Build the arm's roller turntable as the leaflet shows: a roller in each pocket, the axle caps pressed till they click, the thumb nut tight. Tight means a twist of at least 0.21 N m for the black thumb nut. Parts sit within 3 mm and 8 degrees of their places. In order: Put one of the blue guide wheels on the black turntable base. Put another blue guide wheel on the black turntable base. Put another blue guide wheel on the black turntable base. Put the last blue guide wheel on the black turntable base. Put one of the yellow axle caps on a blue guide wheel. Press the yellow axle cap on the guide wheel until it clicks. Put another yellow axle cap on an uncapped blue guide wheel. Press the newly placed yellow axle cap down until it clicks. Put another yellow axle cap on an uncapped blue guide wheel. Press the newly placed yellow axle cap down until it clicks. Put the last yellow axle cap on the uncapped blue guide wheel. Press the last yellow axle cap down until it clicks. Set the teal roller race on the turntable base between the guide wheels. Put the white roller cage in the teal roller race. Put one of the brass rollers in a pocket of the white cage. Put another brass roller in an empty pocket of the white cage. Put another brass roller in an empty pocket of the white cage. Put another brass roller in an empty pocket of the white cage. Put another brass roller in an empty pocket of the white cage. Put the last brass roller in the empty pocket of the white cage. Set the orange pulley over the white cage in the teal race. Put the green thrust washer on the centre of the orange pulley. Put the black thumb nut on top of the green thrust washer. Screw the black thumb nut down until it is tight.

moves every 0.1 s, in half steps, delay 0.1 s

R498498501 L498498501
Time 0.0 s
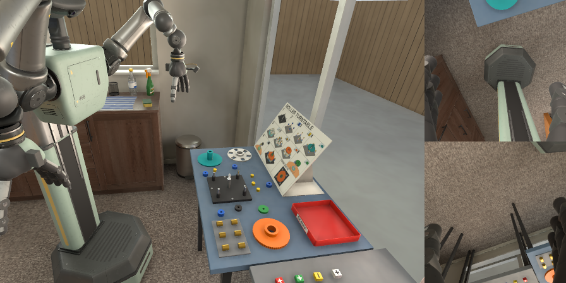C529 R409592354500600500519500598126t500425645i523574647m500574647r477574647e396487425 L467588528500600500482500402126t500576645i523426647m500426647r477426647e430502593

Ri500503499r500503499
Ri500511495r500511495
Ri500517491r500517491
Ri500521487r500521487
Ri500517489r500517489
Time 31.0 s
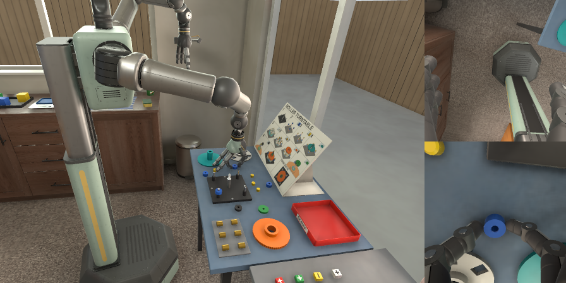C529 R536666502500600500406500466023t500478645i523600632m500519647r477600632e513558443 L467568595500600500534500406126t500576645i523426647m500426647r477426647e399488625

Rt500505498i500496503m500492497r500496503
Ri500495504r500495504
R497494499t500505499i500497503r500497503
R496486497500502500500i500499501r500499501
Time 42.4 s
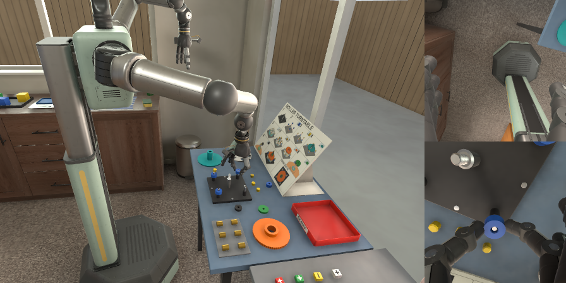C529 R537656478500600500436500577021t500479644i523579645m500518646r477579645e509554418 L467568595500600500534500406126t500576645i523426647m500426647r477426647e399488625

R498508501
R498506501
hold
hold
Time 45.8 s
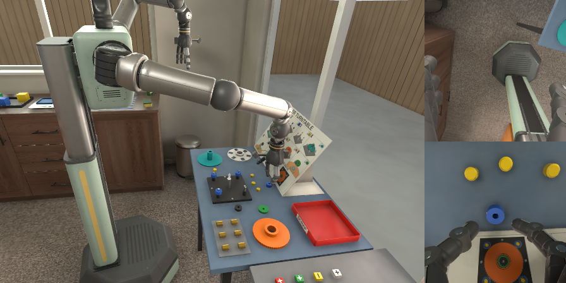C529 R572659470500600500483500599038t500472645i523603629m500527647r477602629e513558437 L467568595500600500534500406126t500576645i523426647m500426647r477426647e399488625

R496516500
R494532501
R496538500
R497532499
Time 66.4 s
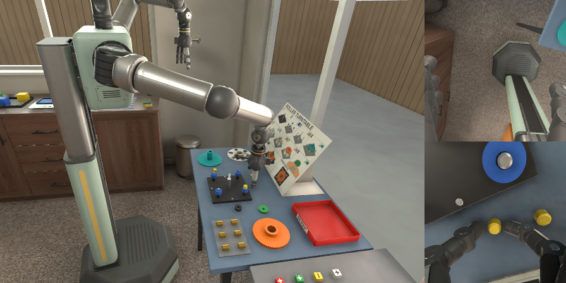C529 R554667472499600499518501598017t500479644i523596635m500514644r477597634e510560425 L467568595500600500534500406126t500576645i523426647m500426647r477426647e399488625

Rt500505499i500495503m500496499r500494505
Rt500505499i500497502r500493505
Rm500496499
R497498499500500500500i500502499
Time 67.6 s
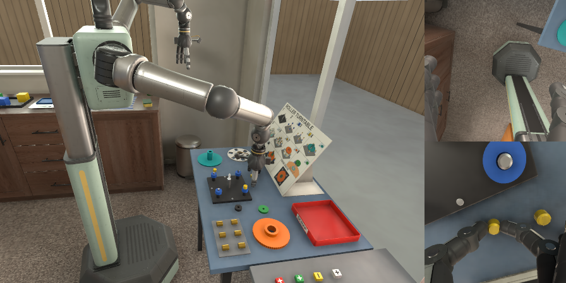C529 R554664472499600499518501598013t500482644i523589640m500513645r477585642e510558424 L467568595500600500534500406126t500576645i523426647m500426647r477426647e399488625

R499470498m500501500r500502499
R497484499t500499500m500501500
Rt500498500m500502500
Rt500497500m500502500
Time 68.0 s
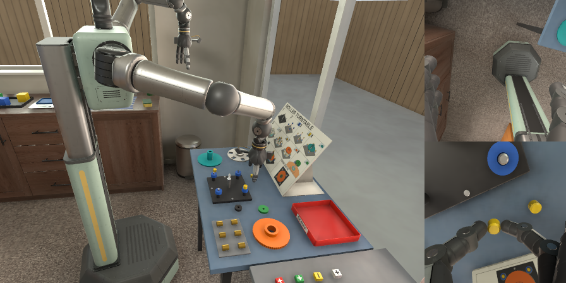C529 R554659472500600500518500598016t500481644i523589640m500514645r477587641e510556422 L467568595500600500534500406126t500576645i523426647m500426647r477426647e399488625

Rt500497500i500504497m500505500r500505496
Ri500506496m500505501r500508494
Rt500498501i500511491m500505501r500509493
Ri500510492r500511492
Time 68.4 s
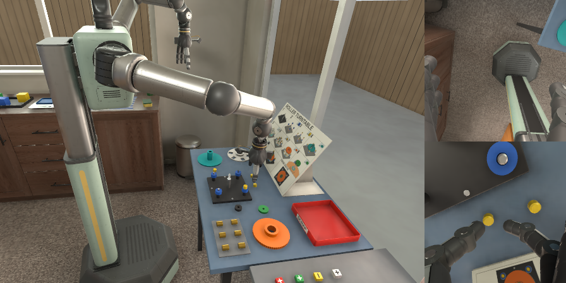C529 R554659472500600500518500598023t500478644i523591639m500519645r477592637e510556422 L467568595500600500534500406126t500576645i523426647m500426647r477426647e399488625

Ri500507495m500502501
R500502496500494500500i500505496r500506495
R503506492500488500500t500499500
R504508489500486500500i500505496m500501500
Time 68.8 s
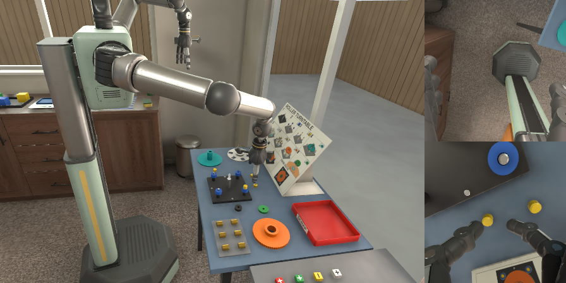C529 R555659471499600500515500599027t500477645i523598633m500521647r477601631e510556422 L467568595500600500534500406126t500576645i523426647m500426647r477426647e399488625

R504508489501486497500r500502498
R502512490501484497500r500503497
R501516488500484500500i500502498
R501522493
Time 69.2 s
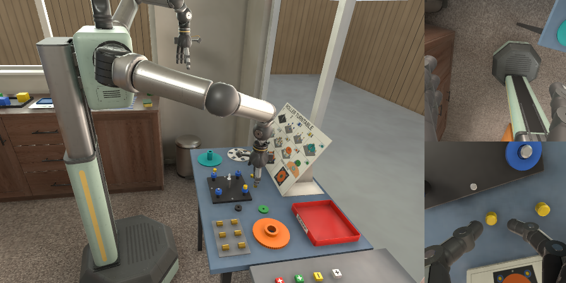C529 R556662469500600500503500600028t500476645i523601631m500522647r477600631e510557422 L467568595500600500534500406126t500576645i523426647m500426647r477426647e399488625

R499528498500496500500
R497520499
Ri500503497
hold
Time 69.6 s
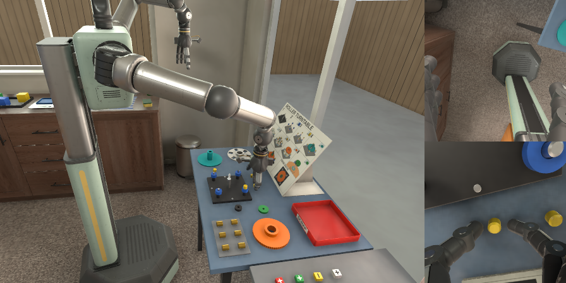C529 R556666469500600500500500600028t500476645i523600631m500522646r477600631e510559423 L467568595500600500534500406126t500576645i523426647m500426647r477426647e399488625

hold
Rt500501500i500502498m500500501r500502498
Rt500504500m500496500
hold
Rt500504500m500496500
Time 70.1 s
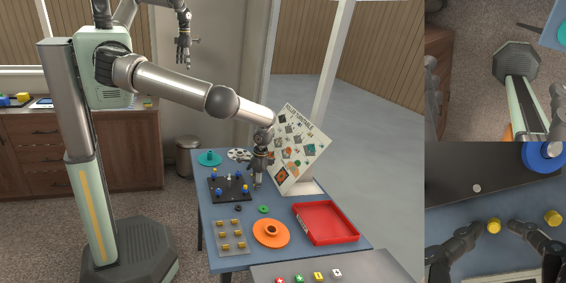C529 R556666469500600500500500600024t500478645i523600632m500520646r477600632e510559423 L467568595500600500534500406126t500576645i523426647m500426647r477426647e399488625

Rt500504500m500496500
Rt500504500m500496500
Rt500504500m500496500
Rt500505500m500496500
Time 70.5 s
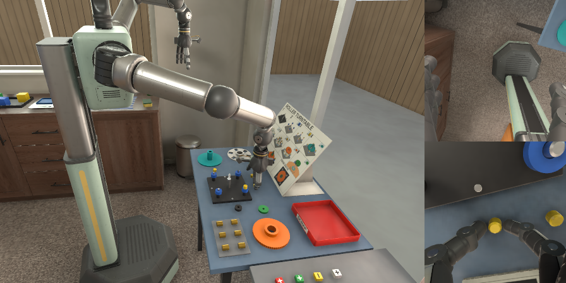C529 R556666468500600500500500600017t500481645i523600632m500516646r477600632e510559423 L467568595500600500534500406126t500576645i523426647m500426647r477426647e399488625

R498498501m500496500
R496490502t500505500m500496500
R489474505t500501499m500497499
R478458510t500504498i500501499m500492497r500501499
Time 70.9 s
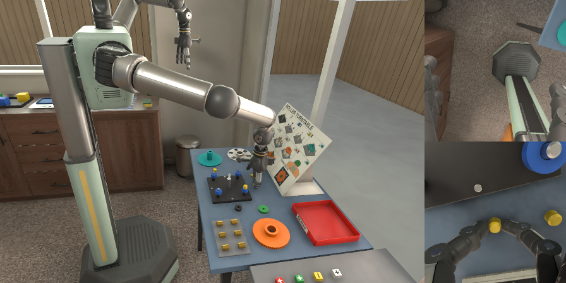C529 R555664469500600500500500600013t500484645i523600632m500514647r477600632e510558422 L467568595500600500534500406126t500576645i523426647m500426647r477426647e399488625

R460450519t500505497i500496503m500490495r500497503
R445448529i500493505m500491496r500494505e500472487
R438448532t500506498i500493505m500491496r500493505
R440458531i500496503m500491497r500493505
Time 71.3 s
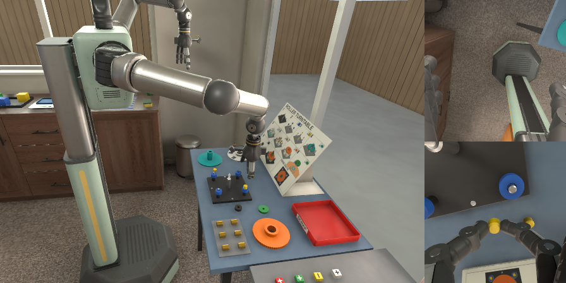C529 R545653475500600500500500600011t500484644i523590639m500513646r477595636e509552417 L467568595500600500534500406126t500576645i523426647m500426647r477426647e399488625

R451478523
R468494516i500501499r500494504
R482502509
hold
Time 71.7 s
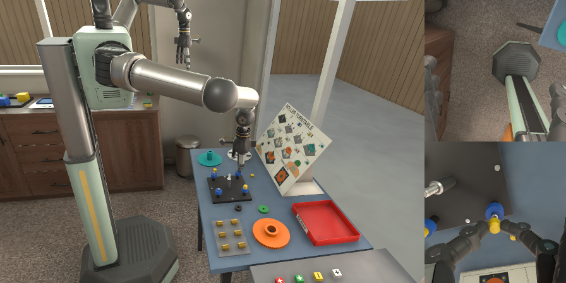C529 R537651478500600500500500600011t500484644i523587641m500513646r477588641e509552417 L467568595500600500534500406126t500576645i523426647m500426647r477426647e399488625

hold
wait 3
R496498497
hold
hold
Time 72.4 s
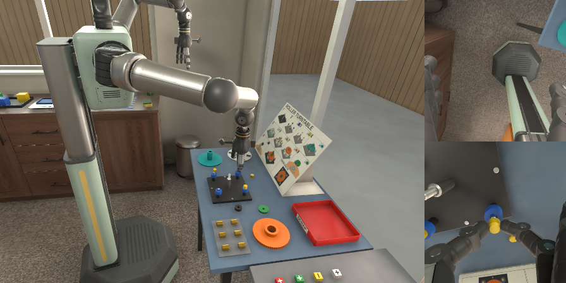C529 R537651478500600500500500600011t500484644i523585643m500513646r477586642e509552417 L467568595500600500534500406126t500576645i523426647m500426647r477426647e399488625

hold
R497502499
R497506499
R497508499
R497508499
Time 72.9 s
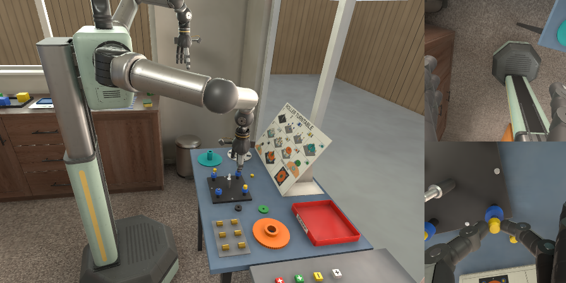C529 R537652478500600500500500600011t500484644i523585643m500513646r477586642e509552417 L467568595500600500534500406126t500576645i523426647m500426647r477426647e399488625

R497506499
R499506498
R499506498
R500506500
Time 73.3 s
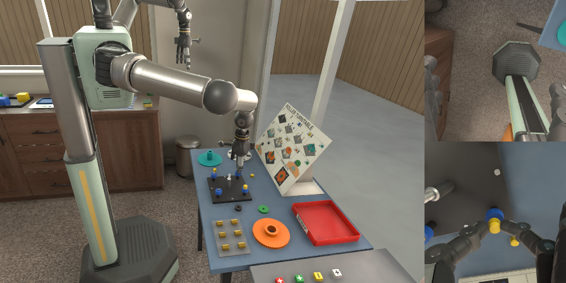C529 R537654478500600500500500600011t500484644i523585643m500513646r477586642e509553417 L467568595500600500534500406126t500576645i523426647m500426647r477426647e399488625

R498504501
R497502499
hold
hold
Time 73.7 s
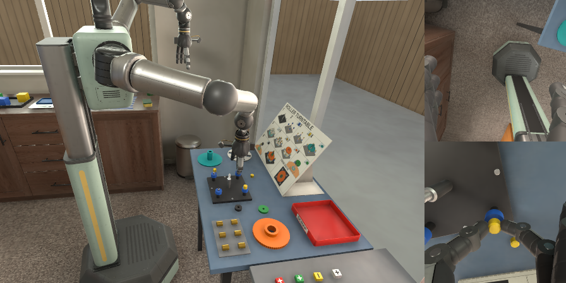C529 R537654478500600500500500600011t500484644i523585643m500513646r477586642e509553417 L467568595500600500534500406126t500576645i523426647m500426647r477426647e399488625

Rt500503499i500502499m500495498
Rt500501500i500501500m500499500
Rt500499500m500501500
R497500499t500499500
R497496499t500499500i500499500m500501500
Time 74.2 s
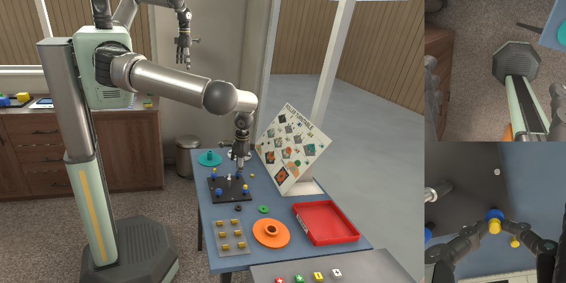C529 R537655478500600500500500600014t500483645i523585643m500514646r477586642e509553417 L467568595500600500534500406126t500576645i523426647m500426647r477426647e399488625

R497490499t500498500i500501500m500502500r500501499
Rt500498500i500502499m500503500r500503498
Ri500501500
Ri500509494r500508494
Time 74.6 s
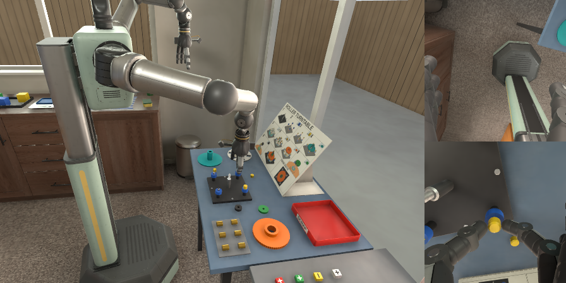C529 R537654478500600500500500600018t500481645i523586642m500516646r477587641e509553417 L467568595500600500534500406126t500576645i523426647m500426647r477426647e399488625

Ri500511492m500501500r500510492
Rt500501500i500515488m500499500r500513490
Rt500505500i500511491m500495500
hold
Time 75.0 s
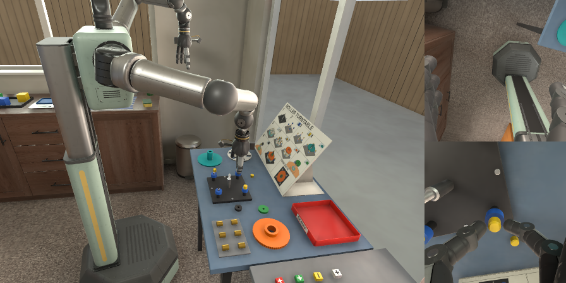C529 R537654478500600500500500600019t500481645i523596635m500517646r477599632e509553417 L467568595500600500534500406126t500576645i523426647m500426647r477426647e399488625

Rt500505500m500495500
Rt500501500m500499500
Rt500507497i500499500m500489495r500499501
Rt500514494i500496504m500479490r500496504
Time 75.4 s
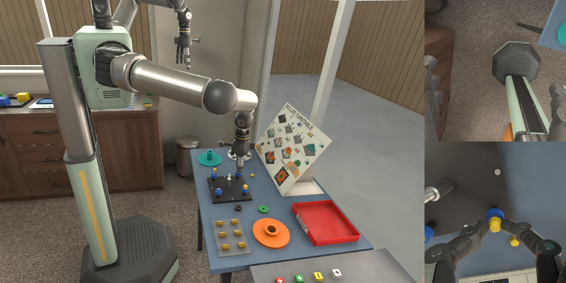C529 R537653478500600500500500600013t500484645i523602629m500514647r477603629e509553417 L467568595500600500534500406126t500576645i523426647m500426647r477426647e399488625

R498500501t500518491i500494505m500473485r500493506
R498504501i500494505m500474487r500493506
R497506499t500518491i500494505r500493505
R497508499t500518492i500494505r500493505
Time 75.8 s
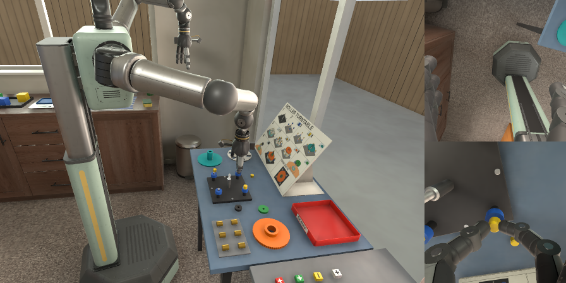C529 R537654478500600500500500600008t500485644i523596635m500511645r477596635e509553417 L467568595500600500534500406126t500576645i523426647m500426647r477426647e399488625

Ri500493505
Rr500493504
hold
Ri500497502r500494503
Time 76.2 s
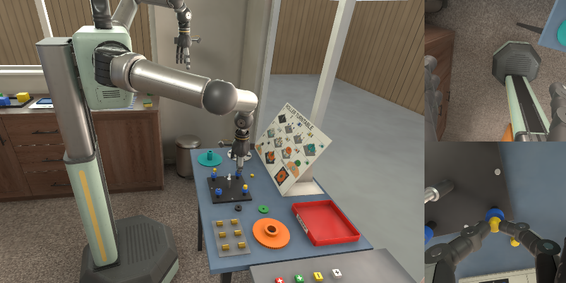C529 R537654478500600500500500600008t500485644i523589640m500511645r477588640e509553417 L467568595500600500534500406126t500576645i523426647m500426647r477426647e399488625

Ri500497502r500494503
R498508501r500494503
R498510501
Rr500496502
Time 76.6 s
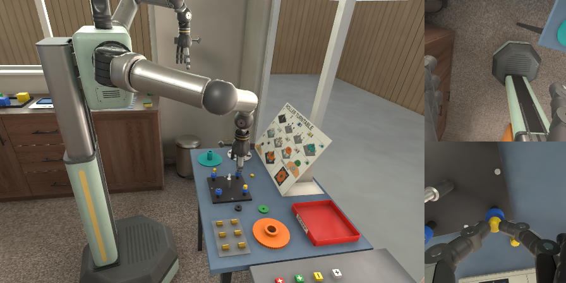C529 R537654478500600500500500600008t500485644i523586642m500511645r477581644e509553417 L467568595500600500534500406126t500576645i523426647m500426647r477426647e399488625

R497510499
hold
hold
R497514499
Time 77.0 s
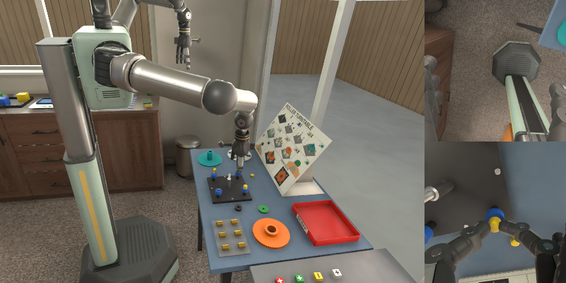C529 R537654478500600500500500600008t500485644i523586642m500511645r477578645e509553417 L467568595500600500534500406126t500576645i523426647m500426647r477426647e400488625

R497516499
hold
hold
hold
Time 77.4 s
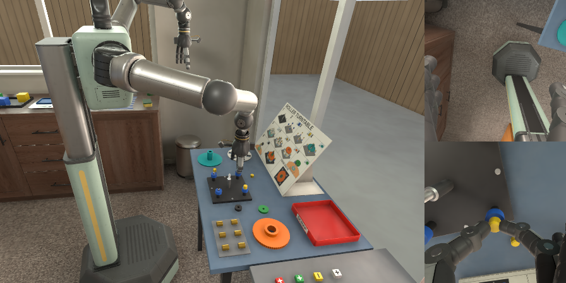C529 R537654478500600500500500600008t500485644i523586642m500512645r477578645e509553417 L467568595500600500534500406126t500576645i523426647m500426647r477426647e400488625

R498506501t500509497m500486495
R498498501t500501500m500499500
Rt500499500m500501500
Rt500499500
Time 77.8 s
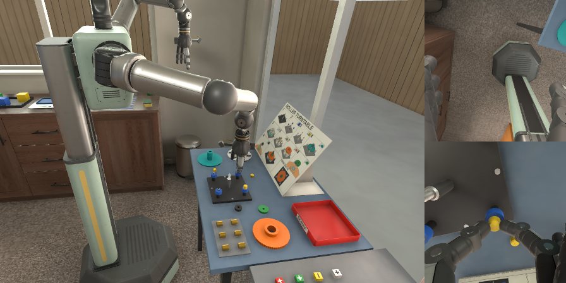C529 R537654478500600500500500600011t500484644i523586642m500513646r477578645e509553417 L467568595500600500534500406126t500576645i523426647m500426647r477426647e400488625

R497502499m500500499
R497504499t500499500m500500499
R497506499t500498500m500502500
Rt500498500m500502500
